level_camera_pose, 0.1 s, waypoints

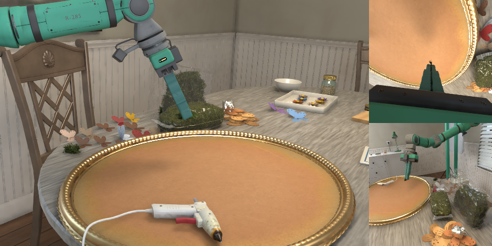R 14 254 952, 44 90 6, -16 1 99, 2. Camera 1143, 1 28 96, 100 -4 0
R503564488544590506484501599002

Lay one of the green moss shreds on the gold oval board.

R511568478546589498504501600005
